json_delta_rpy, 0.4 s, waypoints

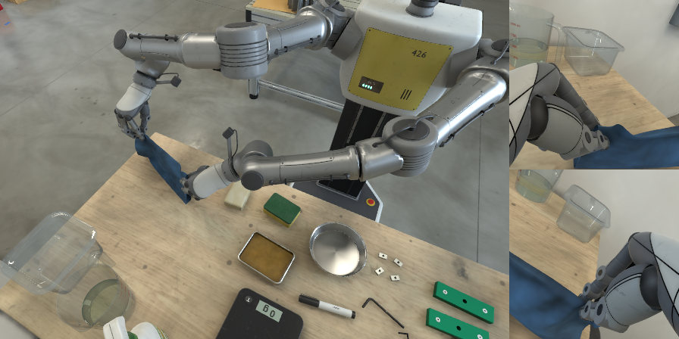R 565 -621 130, 17 -1 -98, 98 -12 17, 0, tips 17 42 135, 26 53 135, 6 54 135, -11 52 132. L 626 -420 99, -14 -75 -65, -98 21 -4, 0, tips 17 -42 136, 18 -56 136, 7 -48 68, -11 -46 60. Camera 948 -49 759, -54 -26 -80, -44 90 1

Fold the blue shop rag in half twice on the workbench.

{"right": {"position": {"x": -15.3, "y": 2.6, "z": -13.8}, "rotation": {"roll": 0.1, "pitch": 0.1, "yaw": 0.0}, "thumb": {"thumb_x": 4.7, "thumb_y": 35.8, "thumb_z": -17.7}, "index": {"index_x": -6.5, "index_y": -18.4, "index_z": -8.9}, "middle": {"middle_x": -0.6, "middle_y": -10.5, "middle_z": -5.6}, "ring": {"ring_x": 0.0, "ring_y": 0.8, "ring_z": 0.0}}, "left": {"position": {"x": 0.0, "y": 0.1, "z": 0.1}, "thumb": {"thumb_x": 5.0, "thumb_y": -38.2, "thumb_z": -19.0}, "index": {"index_x": 7.0, "index_y": 35.9, "index_z": -20.0}, "middle": {"middle_x": 0.0, "middle_y": 0.2, "middle_z": 0.0}, "ring": {"ring_x": 0.0, "ring_y": 0.3, "ring_z": -0.2}}}
